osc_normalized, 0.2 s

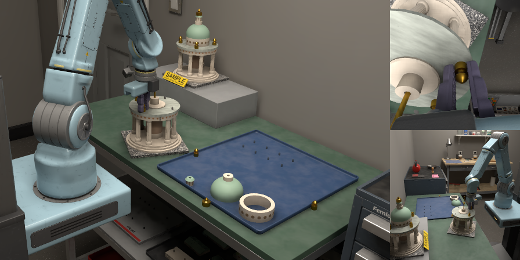R 409 152 154, 0 0 -100, -97 -26 0, 14. Camera -429 -1001 729, 61 67 -42, 75 -66 5

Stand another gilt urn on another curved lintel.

[0.000, 0.000, 0.000, 0.000, 0.000, 0.000, 0.32]
